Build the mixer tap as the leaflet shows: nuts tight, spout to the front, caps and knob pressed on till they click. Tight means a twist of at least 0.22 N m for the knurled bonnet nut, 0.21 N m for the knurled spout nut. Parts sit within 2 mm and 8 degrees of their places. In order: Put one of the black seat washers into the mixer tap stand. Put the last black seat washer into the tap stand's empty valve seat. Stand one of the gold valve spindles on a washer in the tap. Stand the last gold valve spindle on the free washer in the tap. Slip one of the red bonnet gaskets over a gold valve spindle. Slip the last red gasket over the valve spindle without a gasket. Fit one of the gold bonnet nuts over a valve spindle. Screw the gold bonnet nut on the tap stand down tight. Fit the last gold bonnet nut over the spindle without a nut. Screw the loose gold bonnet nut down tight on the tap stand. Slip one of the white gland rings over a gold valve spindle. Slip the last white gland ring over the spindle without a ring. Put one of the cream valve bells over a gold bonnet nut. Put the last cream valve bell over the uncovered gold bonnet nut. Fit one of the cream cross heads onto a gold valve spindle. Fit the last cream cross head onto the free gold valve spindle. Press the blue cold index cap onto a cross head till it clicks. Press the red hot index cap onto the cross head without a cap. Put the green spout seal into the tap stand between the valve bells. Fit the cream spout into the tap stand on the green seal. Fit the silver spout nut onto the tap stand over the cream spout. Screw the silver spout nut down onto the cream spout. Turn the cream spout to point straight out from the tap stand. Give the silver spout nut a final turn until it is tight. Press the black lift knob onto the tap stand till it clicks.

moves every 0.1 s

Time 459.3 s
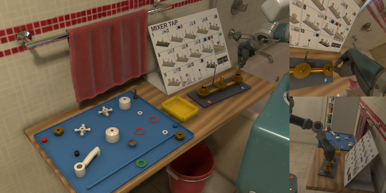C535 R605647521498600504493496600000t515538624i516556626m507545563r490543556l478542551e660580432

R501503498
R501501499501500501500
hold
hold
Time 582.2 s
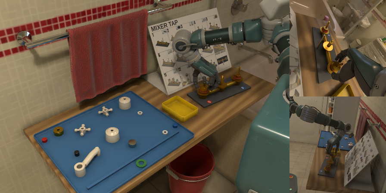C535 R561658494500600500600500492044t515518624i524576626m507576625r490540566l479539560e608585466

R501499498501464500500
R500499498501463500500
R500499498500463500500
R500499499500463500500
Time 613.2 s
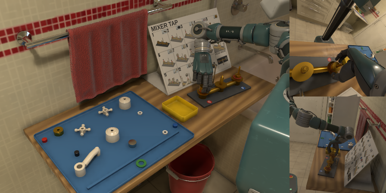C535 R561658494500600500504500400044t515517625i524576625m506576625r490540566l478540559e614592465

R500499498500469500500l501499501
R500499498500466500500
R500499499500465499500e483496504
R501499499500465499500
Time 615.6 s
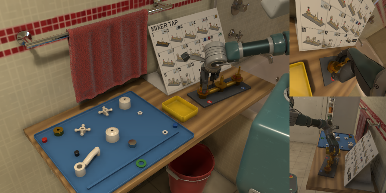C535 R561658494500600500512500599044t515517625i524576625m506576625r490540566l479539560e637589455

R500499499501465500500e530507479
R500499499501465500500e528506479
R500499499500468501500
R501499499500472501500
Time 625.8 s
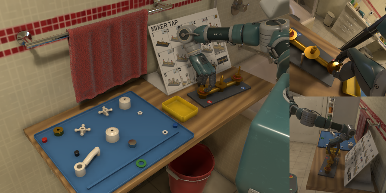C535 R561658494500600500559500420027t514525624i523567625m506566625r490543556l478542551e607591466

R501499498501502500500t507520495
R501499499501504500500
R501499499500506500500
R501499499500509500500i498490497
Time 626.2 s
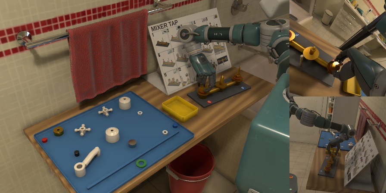C535 R561658494500600500555500416027t514525624i524567625m506566625r490543556l478542551e607591466

R501499499500511500500
R501499499500512500500
R501499498500512500500
R500499498500512500500
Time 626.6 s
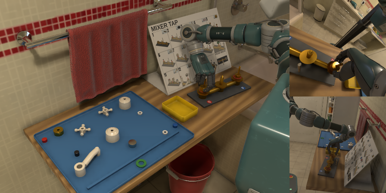C535 R561658494500600500541500409027t513525624i524567625m506566625r490543556l478542551e608592466

R500499499500511500500
R501499499500509500500
R501499498500506500500
R501499498t510519495
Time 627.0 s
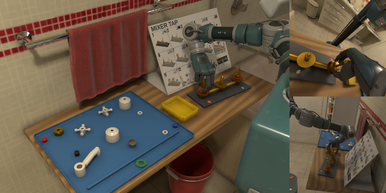C535 R561658494500600500532500405026t512525624i524567625m506566625r490543556l478542551e609592466

hold
hold
Rt511519494
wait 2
Rt512520495
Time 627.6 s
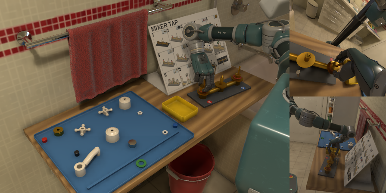C535 R561658494500600500532500405026t512525624i524567625m506566625r490543556l478542551e609592466

hold
Rt507512497i499494498m500497499
R502499499501501500500t501502500i500499500m500499500
Rt499499500i500501500m500501500
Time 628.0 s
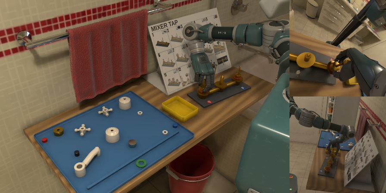C535 R561658494500600500531500405028t512524624i524568625m506566625r490543556l478542551e609592466

Rt500499500i500502500m500502500
Rt501499500i500502500m500502500
Rt502498500i500503500m500503500
R500499498t502493500i500507500m500509500r500499502l500499502
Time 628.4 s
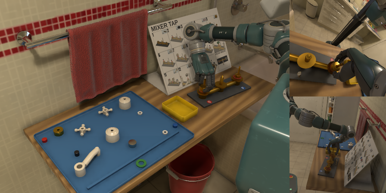C535 R562658494500600500531500405034t512522624i524571625m506569625r490543556l478542551e609592466

Rt503491500i500507500m500511500r500499504l500499503
Rt502495500m500507500r500497505l501498506
Rr500499506l500499504
Rt501501500
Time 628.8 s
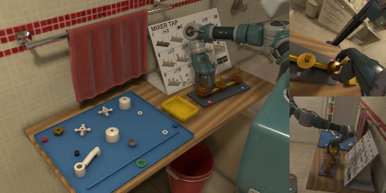C535 R561658494500600500531500405047t514515624i524577625m506578625r490540562l478540556e610592466

Ri499501500r500501503l500500502
Rr500500502
Rr500500502
Rl500500502
hold
Rr500500501
Rl501499501
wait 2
R501500499
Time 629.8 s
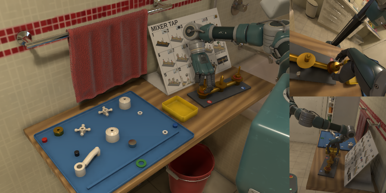C535 R561658494500600500531500405047t515516624i523578625m506578625r490540566l479539560e609592466

R501501499t500503500i500498500m500497500
Rt500505500i500496500m500495500
R500500498
Rt500504500i500496500m500495500
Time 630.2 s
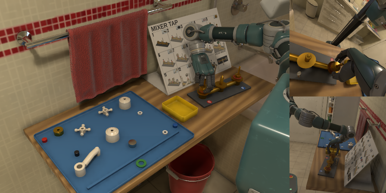C535 R561658494500600500531500405039t515520624i523574625m506574625r490540566l479539560e609592466

Rt500504500i500496500m500495500
Ri500496500m500495500
Rt500504500i500496500m500495500
Rt500499500i500496500m500495500
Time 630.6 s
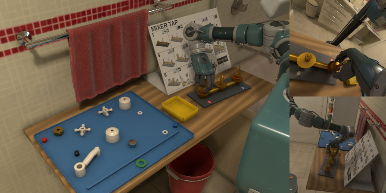C535 R561658494500600500531500405031t515522624i523569625m506568625r490540566l479539560e609592466

Ri500496500m500495500
Ri500496500m501500500
Rt500508499i500499500m500497499l500500499
Rt501520496i499493498m500492496r500500497l500500498
Rt502528492i499488496m499486494l501500497
Rt502521494i499490497m500489496
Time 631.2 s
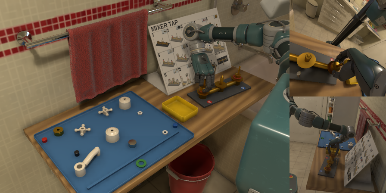C535 R561658494500600500531500405027t515524624i523567625m506566625r491540564l479539558e609592466

Rt502522494i499489497m500488496r500500497l501501497
Rt502525492i498487496m500487495
Rt502528491i498486496m499485494r499500497l500500498
Rt502531489i498485495m499484493r499500497l500500498
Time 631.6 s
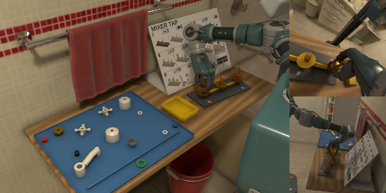C535 R561658494500600500531500405027t516524624i524566625m506566625r490540561l479539555e609592466

Rt502527491i498486496m500486494l500500498
Rt501522494i498489497m501489496r500501497l500501498
Rl500501498
Rt501525492i498488496m500488495r500501498
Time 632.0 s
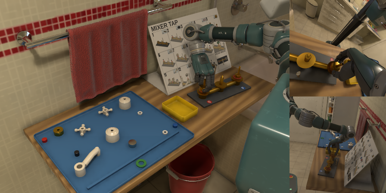C535 R561658494500600500531500405027t516524624i524566625m506566625r490541558l479540552e609592466

Rt501528491i498486496m499486495r500501498l500501499
R501499499t502531489i498485495m499485493r500501499l500501499
R502499499r500501499
Rr500502499
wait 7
R501499499500502500500
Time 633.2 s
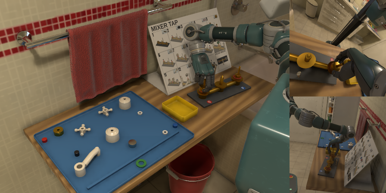C535 R561658494500600500531500405026t515525624i524566625m505565625r490543556l478541551e610592466

R501499499500504500500
R501500499500507500500
R501499499500509500500
R501499499500510500500
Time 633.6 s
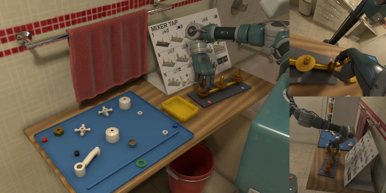C535 R562658494500600500521500402026t513525624i524566625m506566625r490543556l478541551e611592465

R501499499500510500500
R501499499500510500500
R500499498500510500500
R500499498501510500500
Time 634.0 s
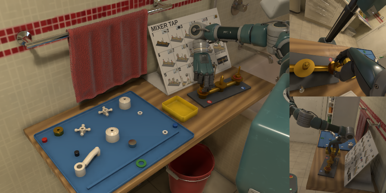C535 R562658494500600500507500400026t510525624i524565625m506566625r490543556l478541551e612592465

R500499498501510500500t509530489m500483493
R499499499500508500500
R499499499500506501500t512530489
R499500499500504501500
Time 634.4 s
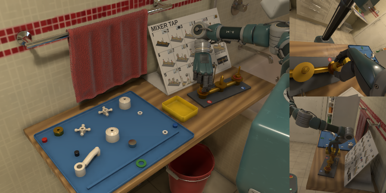C535 R562658494500600500497500400025t509526624i525565625m507567625r490543556l478541551e614592464

Rt513530489i497486495
hold
hold
Rt513530489
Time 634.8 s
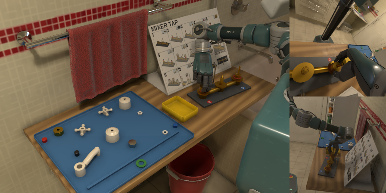C535 R562658494500600500497500400025t511525624i525565625m507567625r490543556l478541551e615592464

hold
hold
R500499499t513531489i496485495
hold
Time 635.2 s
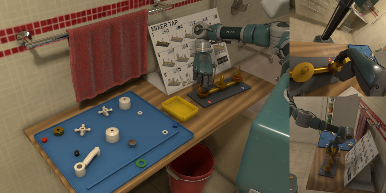C535 R562658494500600500497500400026t513525624i524565625m507567625r490543556l478541551e614592464

R500499499500502500500
R500499499500503500500
R500499499501506500500
R500499498501508500500
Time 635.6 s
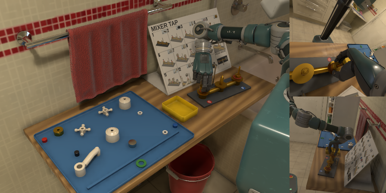C535 R562658494500600500493500400026t514525624i524566625m507567625r490543556l478541551e615592464

R500499499500510500500
R499499499500511500500
R499499499500511500500
R500499499500510500500
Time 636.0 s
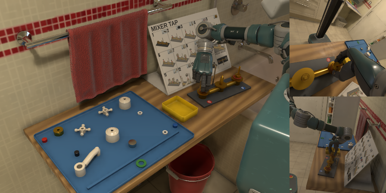C535 R562658494500600500480500402026t514525624i524566625m507567625r490543556l478541551e617592464

R500499499500510500500
R499499499501509500500
Rt512531488m498482493
hold
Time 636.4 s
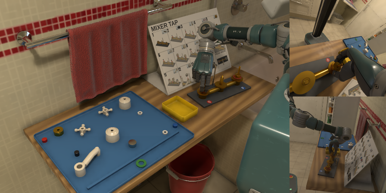C535 R562658494500600500472500404026t513525624i524566625m507567626r490543556l478541551e619592463

R499499499500502501500
hold
hold
R499499499t514531488
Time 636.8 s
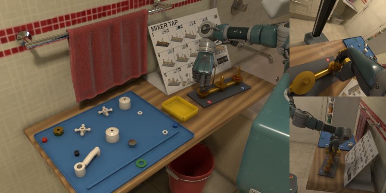C535 R562658494500600500472500404026t514525624i524566625m506567626r490543556l478541551e620592463

hold
hold
hold
hold
Rt508520494i498491497m500489496
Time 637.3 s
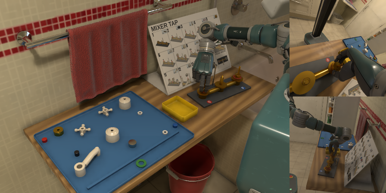C535 R562658494500600500472500404024t521527624i523565625m506567626r490543556l478541551e620592463

Rt495502500i500499500m500498500
Rt492496501i500502500m500501500
Rt492496500i500502500m500501500
Rt494497500i500502500m500502500
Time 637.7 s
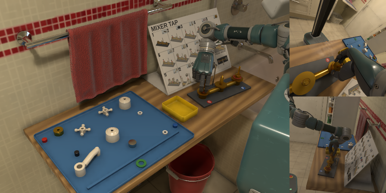C535 R562658494500600500471500404030t518523625i524568625m506568626r490543556l478541551e620592463

Rt497498500i500502500m500502500
Rt499494500i500507500m500507500r500498502l500499501
Rt500490500i500514500m500511499r500499504l500499503
Rt500492500i500510500r500498507l501497504
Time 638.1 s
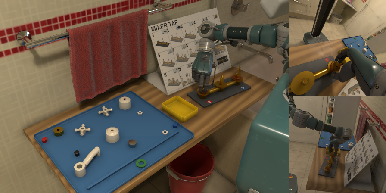C535 R561658494500600500471500404043t515517624i524575625m506575626r490542558l478541552e620592463

Rt500496500l501499505
Rr500500504
Rr500500502l500500502
Rr500500502l500500502
hold
